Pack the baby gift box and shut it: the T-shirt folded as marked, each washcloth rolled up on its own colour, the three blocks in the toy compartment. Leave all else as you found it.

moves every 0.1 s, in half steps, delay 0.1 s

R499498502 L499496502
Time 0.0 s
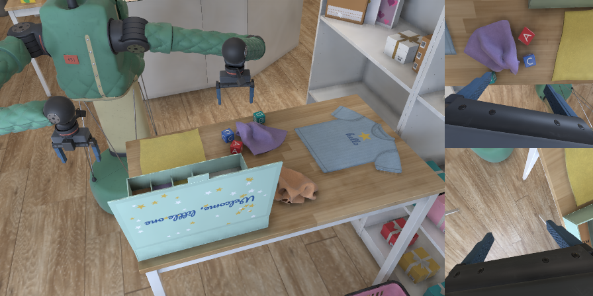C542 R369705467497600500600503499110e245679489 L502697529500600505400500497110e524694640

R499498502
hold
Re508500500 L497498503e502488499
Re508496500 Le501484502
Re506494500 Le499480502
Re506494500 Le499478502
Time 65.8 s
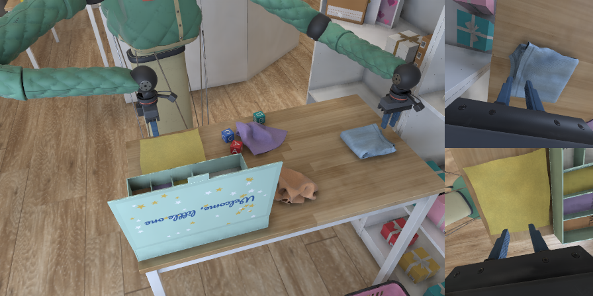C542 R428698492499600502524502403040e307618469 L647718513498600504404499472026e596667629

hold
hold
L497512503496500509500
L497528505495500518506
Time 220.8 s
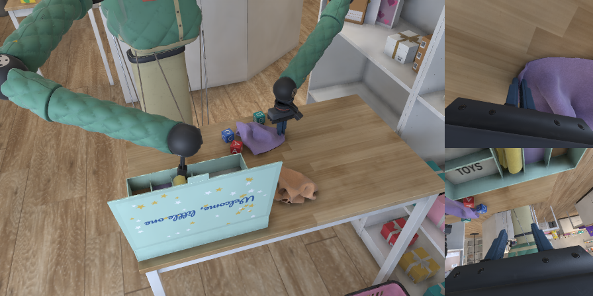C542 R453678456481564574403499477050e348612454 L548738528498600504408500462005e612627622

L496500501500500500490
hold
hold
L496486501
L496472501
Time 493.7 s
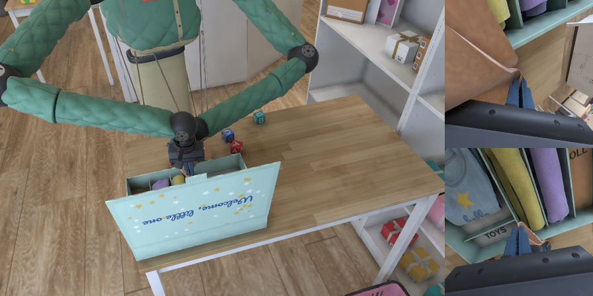C542 R457711453502600507400502497003e341618456 L439735490450584523421445527003e565663554

L502488506493494490500
L502478508488492480500
L502474508485490477500
L503476510483488478500
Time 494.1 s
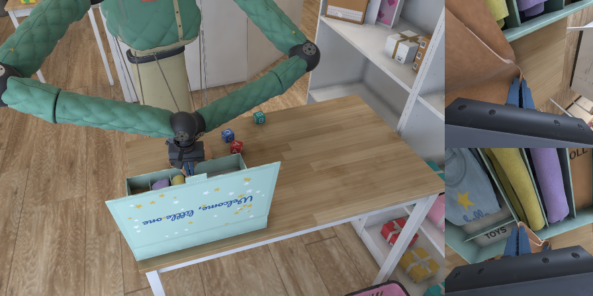C542 R457711453502600507400502497003e341618456 L439732490457589515415455526003e566658552

L502476508483488476500
L503476510485488475500
L502474508485488475500
L501476512485490475500e485474469
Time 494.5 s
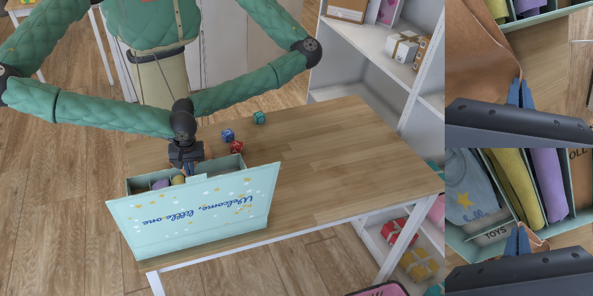C542 R457711453502600507400502497003e341618456 L440728491471596503407471523003e566654549

L501476512485490475500e483474467
L503478510485490477500
L502484508490492486500
hold
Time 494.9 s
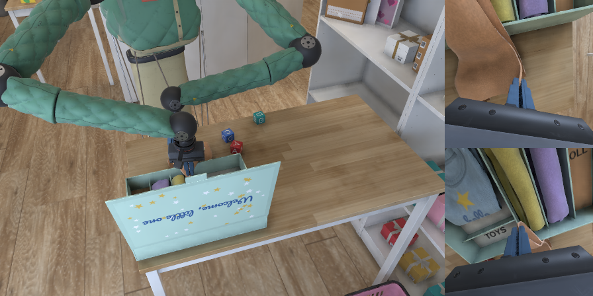C542 R457711453502600507400502497003e341618456 L440723493489599490402490517003e563649543

hold
hold
hold
hold
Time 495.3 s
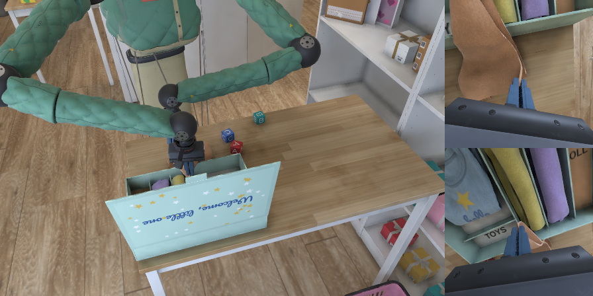C542 R457711453502600507400502496003e341618456 L441723493491599488402493516003e563649542

L499498504
hold
hold
hold
R502480508498496501500 L502478516499496498500
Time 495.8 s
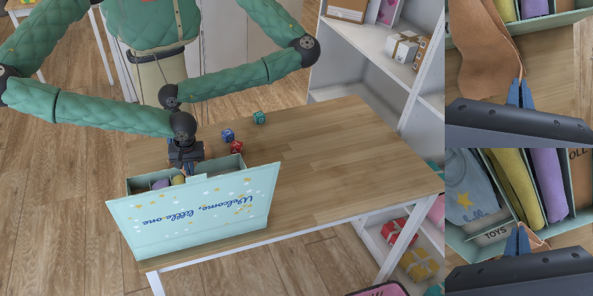C542 R457711453502600507400502497003e341618456 L440723493491599488402493516003e563649542

R502464514498494499500 L503458526499490496500
R500456516498494499500 L502448531499488496500
R499456519498494501500e505482496 L503450532499488496500
R499458519496494501500e509478495 L506450529497488497500
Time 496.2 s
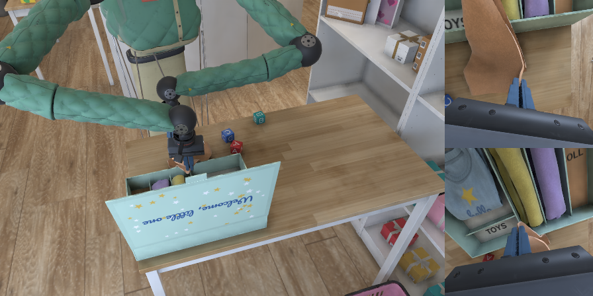C542 R457706455502600506400503493003e340615456 L441716497493599487401494510003e563647542

R501460518496494499500 L508452527497488497500
R503460520498492499500 L508452527499488496500e509480495
R503460520498492501500 L506452529499488496500e507480494
R504462522498494501500 L508454529499488496500e508484498
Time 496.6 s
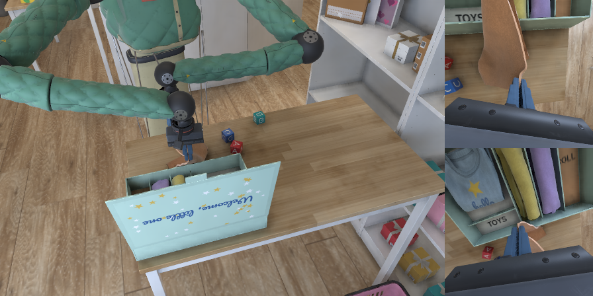C542 R457697458502600504401503489003e339610455 L442706503497599485400497502003e565644542

R504462522496494501500 L510456528499488498500e509488502
R504462522496494499500 L511456530499488498500e509486502
R504462522498494499500 L511458532499488496500
R503464520498494501500 L510460528499490498500
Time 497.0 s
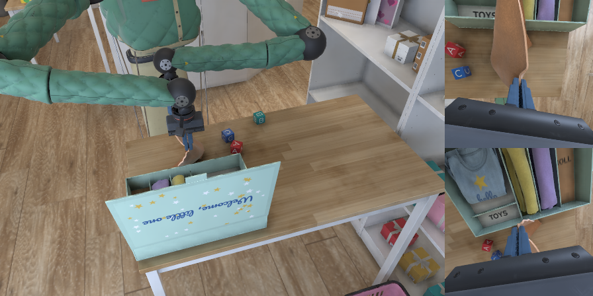C542 R458690462502600501401502484003e339606455 L444697509500599484400499493003e566640541

R505466519 L510462528500492500500
R508466521498498501500 L514464527500492500500
R508466523498496501500 L514462529500494500500
R508464523 L514460529502494499500
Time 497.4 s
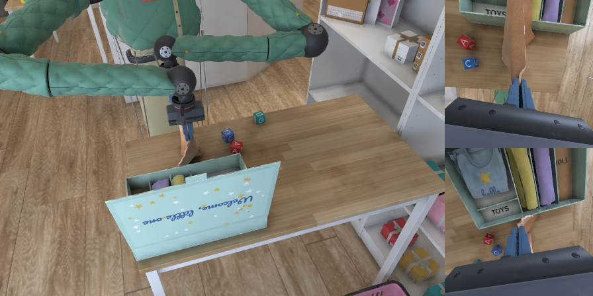C542 R459683466502600500402502481003e339603455 L446689514502599484401499486003e568638542

R511464524500498500500 L514462529502492499500
R511468524499498498500 L514464527500492500500e517482508
R512468521498496499500e515486496 L514466529500494500500
R512468521498496501500e519482495 L516466529502494499500
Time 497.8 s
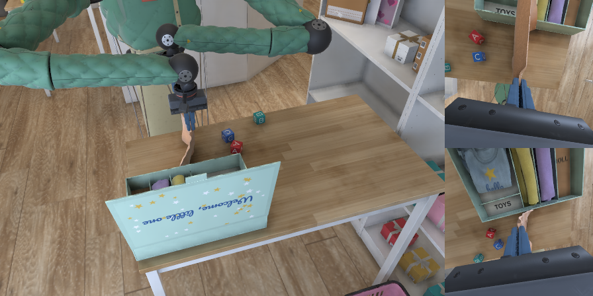C542 R461676470503600499402502480003e341600454 L449681520502599484402499481003e570635543

R513468523 L516466529502494499500
R514468527500498500500 L516466529500494500500
R516468527498496501500 L518468528500494500500
R516468527498496501500 L520470528502492499500e524458512
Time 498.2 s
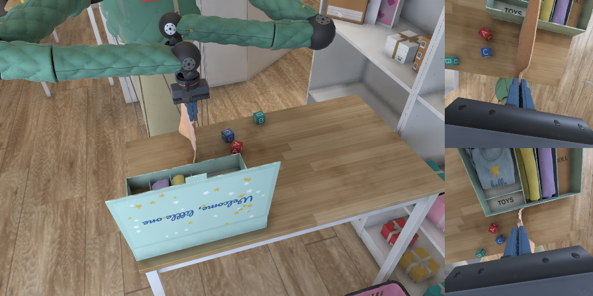C542 R464670475503600499403502478003e344596453 L453674526503599485403500476003e573632544

R515470523 L518472526502492499500e524436506
R508482514499498498500 L511482518e521454507
R502494508
hold
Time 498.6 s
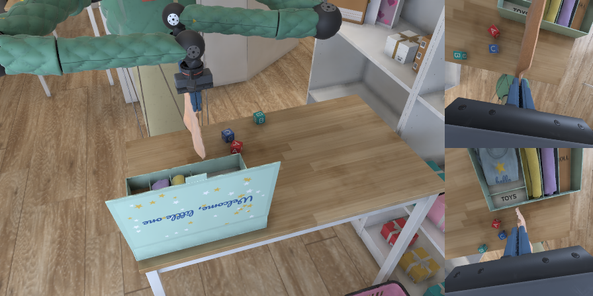C542 R466664479503600498403502476003e348594453 L456669530504599486404500472003e577622544

R501496502
hold
hold
hold
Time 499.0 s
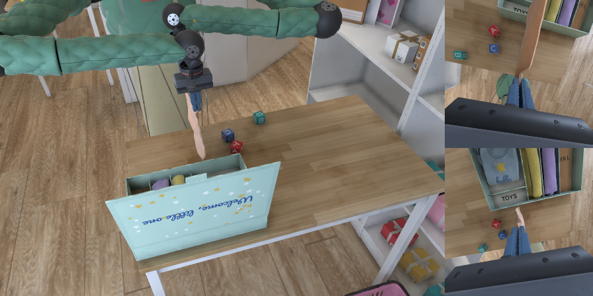C542 R466664479503600498403503475003e347594453 L456669530504599486404500472003e577622544

hold
hold
hold
hold
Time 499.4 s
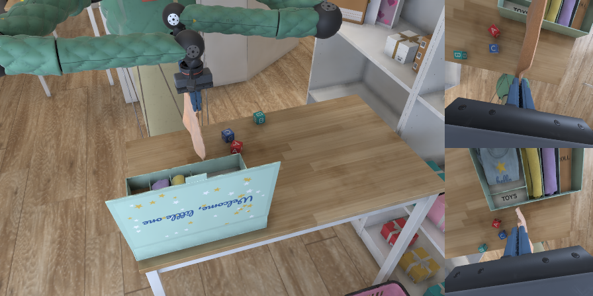C542 R466664479503600498403503475003e347594453 L456669530504599486404500472003e577622544

hold
hold
hold
hold
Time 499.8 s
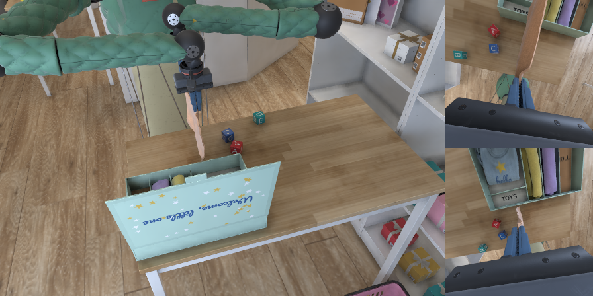C542 R466664479503600498403503475003e347594453 L456669530504599486404500472003e577622544

hold
hold
hold
hold
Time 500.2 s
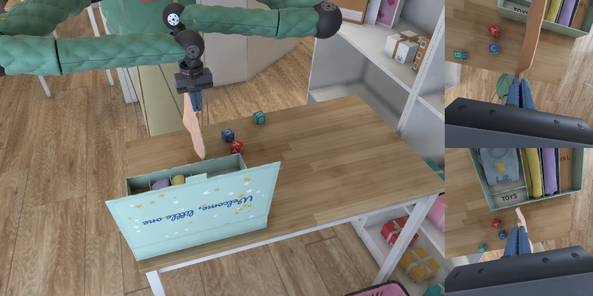C542 R466664479503600498403503475003e347594453 L456669530504599486404500472003e577622544

hold
hold
hold
hold
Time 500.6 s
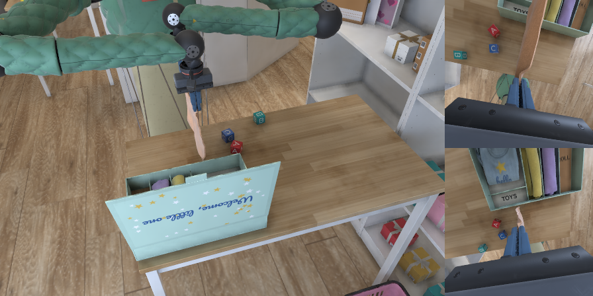C542 R466664479503600498403503475003e347594453 L456669530504599486404500472003e577622544

hold
hold
hold
hold
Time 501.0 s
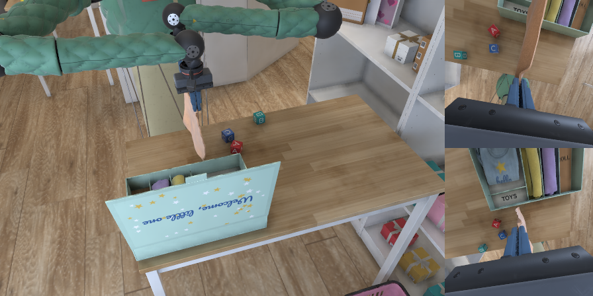C542 R466664479503600498403503475003e347594453 L456669530504599486404500472003e577622544

hold
R500514506 L498512507
R499532511 L495528512
R497538511 L495536512
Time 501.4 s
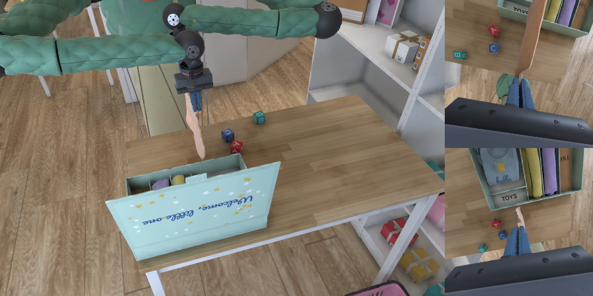C542 R466666479503600498403503475003e348594453 L456670531504599486404500472003e576623545

R494534510 L494534510
R494532508 L494532508
R495530505 L492532508
R493526504 L490528507
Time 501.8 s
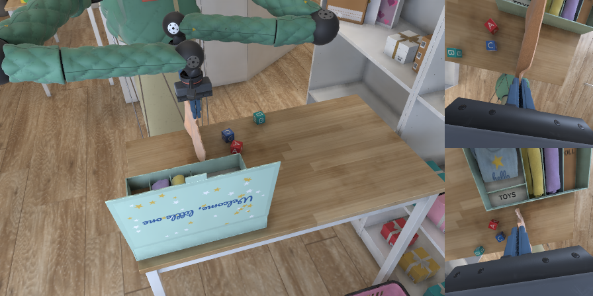C542 R465674481503600498403503475003e347599453 L455678532504599486404500472003e575629545

R486526502 L484526502
R477526500e485512504 L475524499e487516491
R470522496 L468522497e479516485
R467522495 L463524494e474518482
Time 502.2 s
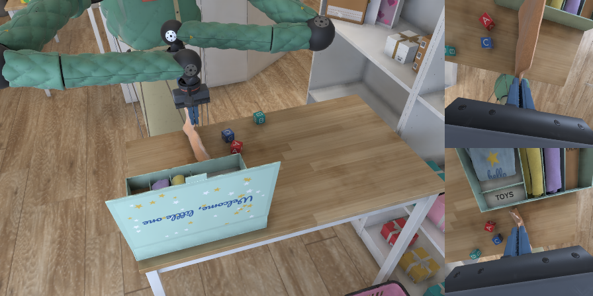C542 R462680481503600498403503475003e345602453 L451685532504599486404500472003e572634544

R465526495 L463526494
R463528494 L463528494496500499500
R462532492 L463532494494500500500
R460538490501500502500 L462536492493500498500
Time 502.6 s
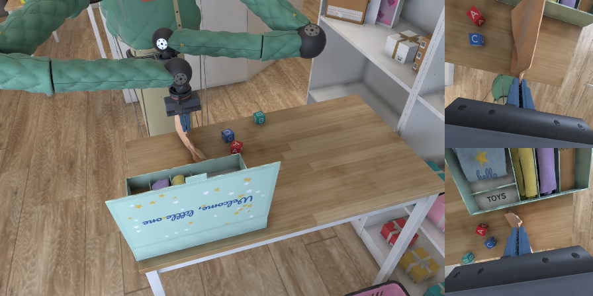C542 R454686479503600498403503475003e337605455 L443691530505599485404500472003e564638538

R460540490 L460540490491500498500
R457544489 L457544489491500498500e460528482
R456542492 L457544489491500498500e460524482
R457540489502500499500 L457542489493500498500e460526484
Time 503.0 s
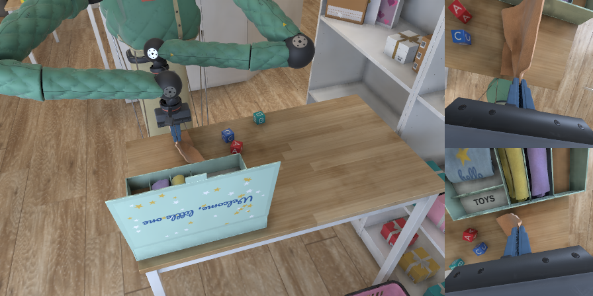C542 R445695476503600498403502476003e329609458 L435700527506598480404500472003e554645534

R457538489 L460540490492500500500e463524487
R460538490499500504500 L462538492490500503500
R464534491498500509500e493508504 L463536494491500507500
R467532493499500511500e496502501 L465536493490500507500
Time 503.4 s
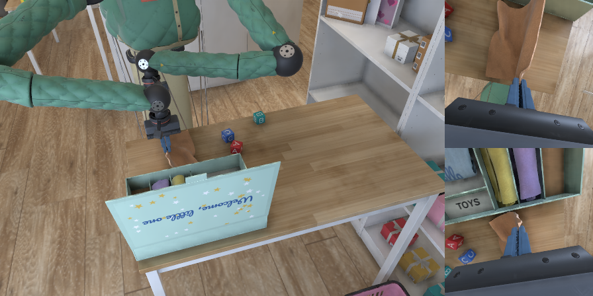C542 R436705473502600499403502476003e321612461 L425709524506596474404499472003e545651530

R467532495498500509500 L467534493490500507500
R465532493496498509500 L465532493490500507500
R462532492497498511500 L465532493490500509500
R463532494499500511500 L465530493490500507500
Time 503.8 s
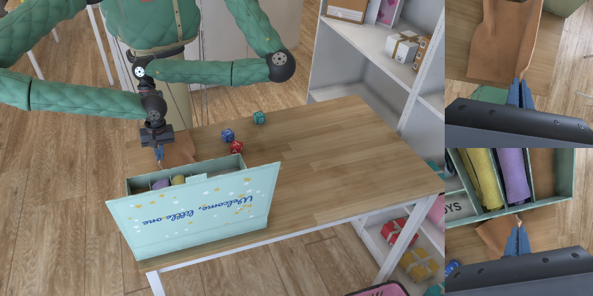C542 R429712471495600498403495476003e319613462 L418717522502595467404492472003e539657531

R469528494498500509500 L467528495490500507500e482520501
R482516497 L481516499e490510501
R494504502499500504500 L496504501e502500501
hold
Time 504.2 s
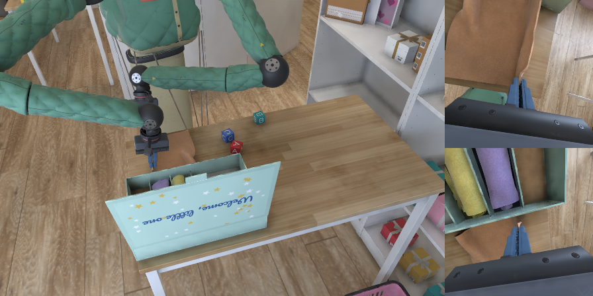C542 R422718469489599497404489475003e317615463 L411723520498592462405486472003e535662531

hold
R501496502500500500500
hold
hold
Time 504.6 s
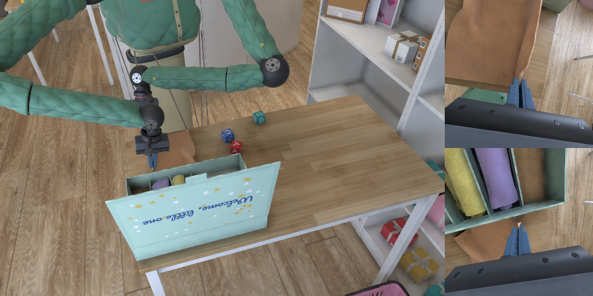C542 R422718469488599497404488476003e318615463 L411723521497592461405486473003e535662531

hold
hold
hold
R481504499499500502500 L480504495499500502500
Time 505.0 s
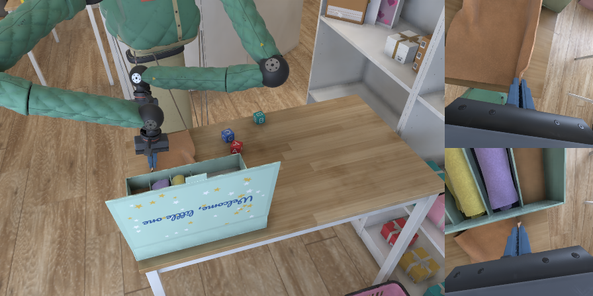C542 R422718469488599497404488476003e318615463 L411723521498592462405486473003e535662531

R459510493499500504500 L458510491497500503500
R449512489499500504500e470496512 L450512491495498504500e460516490
R456510490497500505500e479494508 L455510494495498505500e466512491
R466508491497500505500 L465508495497500505500
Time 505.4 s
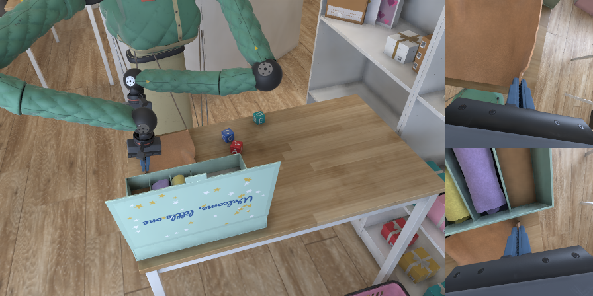C542 R414721467486599497404486476003e312615465 L403726518496591459405483472003e529665530

R476508494499500504500 L478506496497500505500
R486504496500500506500 L485502500495500505500
R492502500498500507500 L490502503495500505500
R497498503494500514500 L497500503496500514500
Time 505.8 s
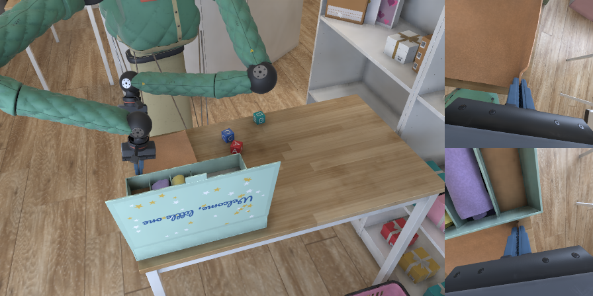C542 R409723466483598496405482476003e310615466 L398728517493590457406479472003e525667530

R501498504492500523500 L503498503494502522500
R509498504492500529500 L510498506495502526500e557508534
R514496504492500529500 L512496505495502528500e560508537
R514496506493500527500 L514498506495502528500e560512543
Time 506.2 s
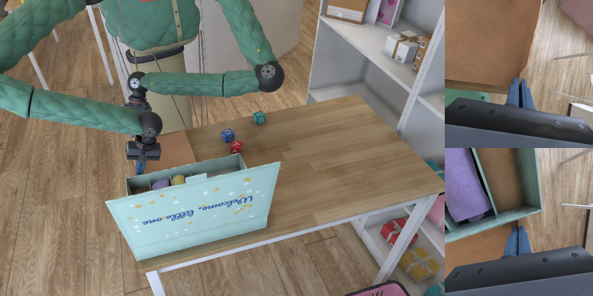C542 R410722466467594491409466478003e319615462 L398728518478586454410464474003e532670535

R512496507493500527500 L513498509495500528500e562514549
R510498507493500527500 L512498507493500527500e556514551
R510500507492500525500 L512502505492500525500e554516551
R512504505492500525500 L512506507492500525500e551518554
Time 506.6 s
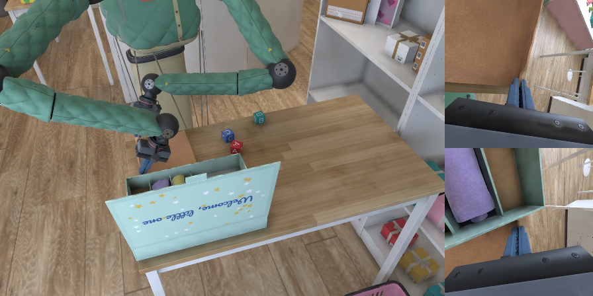C542 R413722467449585487417448480003e334617457 L401728518461578451420446476003e544673545

R514506504492500525500 L514506506492500525500e549518557
R514508506492500525500 L514508506492502525500e546520560
R514508506494498522500 L514508506494502522500
R509502504496500514500 L510504506496500514500
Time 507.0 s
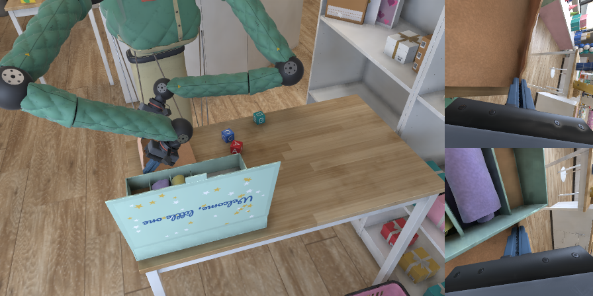C542 R417724468435574482428433483003e349620455 L404730519448567448431431480003e554678558

hold
hold
L499498502
hold
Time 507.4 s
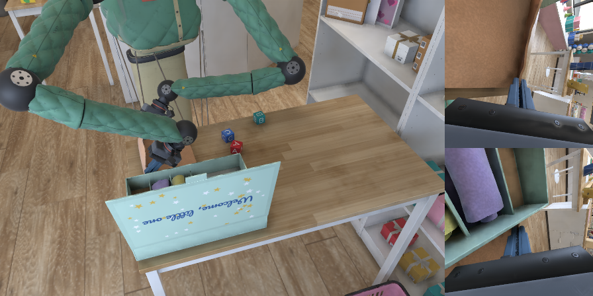C542 R418724468432571482431430484003e353621454 L404730519446565447433428480003e557680563

hold
R510502506 L505502505502504501500
R519510507 L510508506509508502500
R523514508 L512510505511510501500
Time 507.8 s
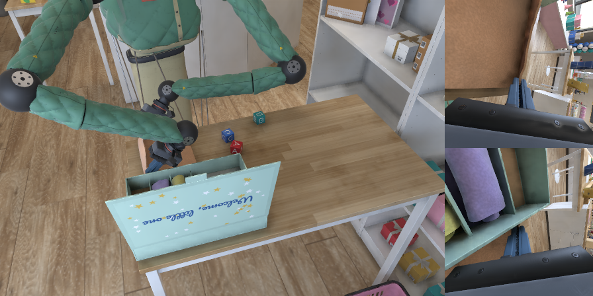C542 R419725469432571482431430484003e354622454 L405731520444565449433428480003e558680563

R525514508499500498500 L514510504511510501500
R523512508 L512510507511512501500
R521510509499498498500 L510508507511512501500e519452472
R517508508 L508504506509508502500
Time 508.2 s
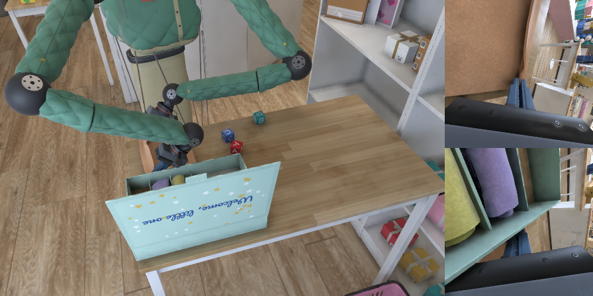C542 R424729470433572482430430484003e359625455 L407734520440569459432429480003e561673560

R507502504500500500500
hold
hold
R499500502504500486500
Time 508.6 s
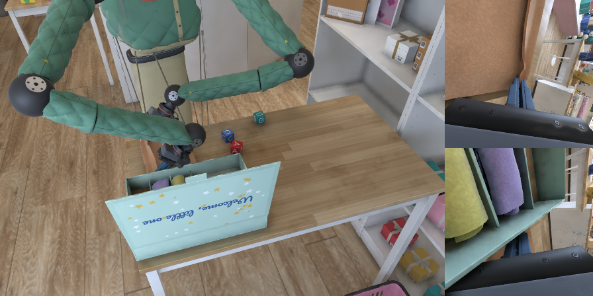C542 R425730470433572482430431483003e361626455 L408734521439569462432429480003e563669558

R499504502507500473500
R497504503509500466500e435490506
R498502501509500464515
R501502502511500464504
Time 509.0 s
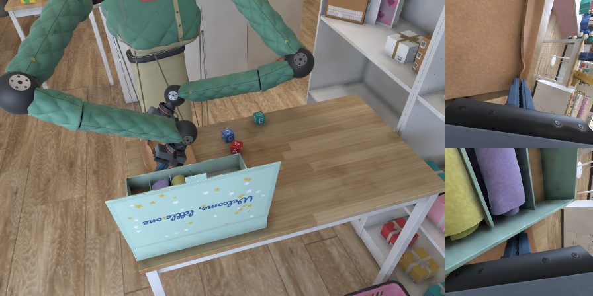C542 R424731470448584486418446480003e351625455 L408734521439569462432429480003e563669558

R503502503511500464506
R505502503509500464500
R505506503511500464513
R509502504511500464500
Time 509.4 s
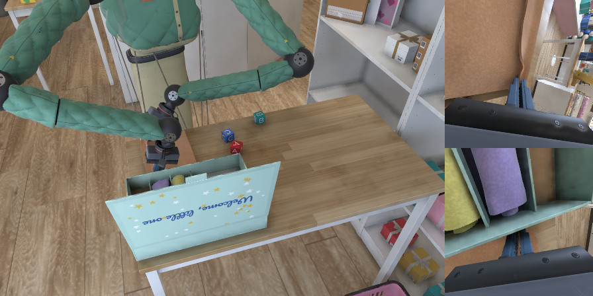C542 R424732470472596493407471477016e334624459 L408734521439569462432429480003e563669558

R514506506511500464510e442508523
R514502506508500469500e459504518
R512500505504500478500
R509488504503500489500
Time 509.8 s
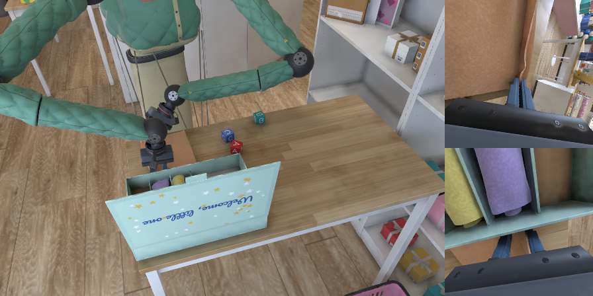C542 R426733470496600499403495476032e321624463 L408734521439569462432429480003e563669558

R505476503
R503472503
R499474502499500498500
R488480501500500494500
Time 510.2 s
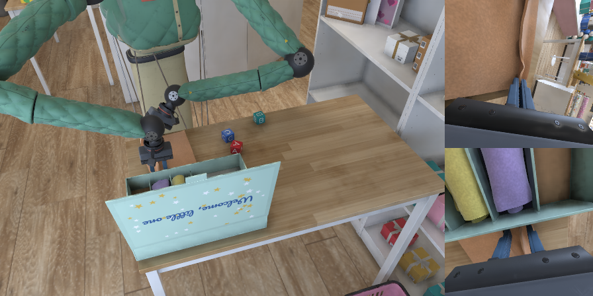C542 R426729470499600500403499476032e318623465 L408734521439569462432429480003e563669558

R475486501503500489500
R469490502504500486500
R469490502504500484500
R469488502504500484500
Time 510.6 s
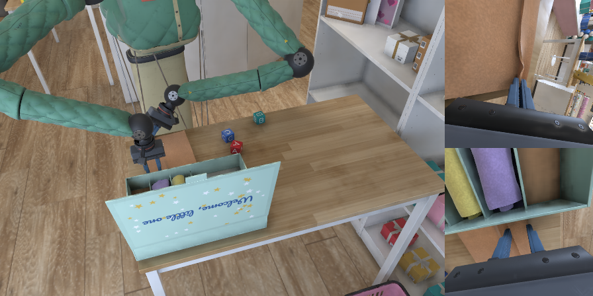C542 R421727470507600502403508476032e308621469 L408734521439569462432429480003e563669558

R472490504504500486500
R483492505502500491500
R495496504
hold
